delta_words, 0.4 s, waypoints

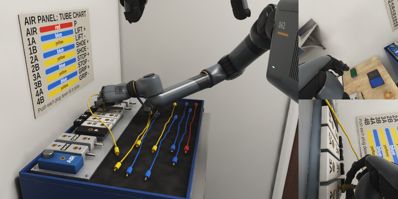R -186 399 998, -58 62 52, -80 -33 -50, 0, tips 14 35 108, 25 56 110, 6 45 63, -14 43 56. L 43 11 320, 0 100 0, 100 0 -1, 96, tips 17 13 122, 29 -106 123, 6 -107 125, -18 -107 121. Base. Camera 453, 0 35 94, 100 0 0

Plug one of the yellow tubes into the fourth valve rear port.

R right 0 tipaway 0t504505497i500495496m500499504r500499504 L left 1 B500500500
